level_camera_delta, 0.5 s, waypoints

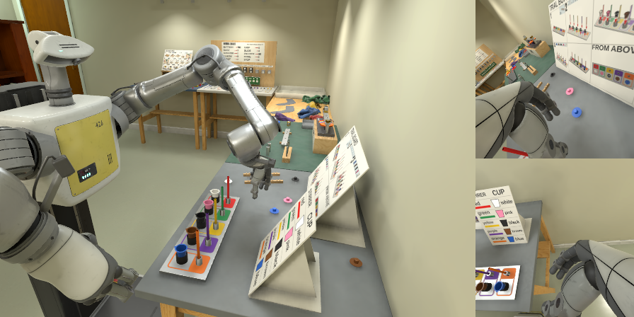R -210 357 354, -10 72 69, 77 50 -41, 47, tips 13 19 135, 26 83 135, 7 83 136, -11 44 71. L 79 454 776, -2 100 3, -47 2 -88, 47, tips 13 -19 134, 26 -83 136, 7 -83 135, -11 -44 71. Base. Camera 579, 1 40 92, 100 -1 0

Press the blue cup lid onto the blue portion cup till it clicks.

R500500500500500500501t500500500i500500500m500500500r500500500 L562575556497530499501t500500500i500500500m500500500r500500500 B500500500
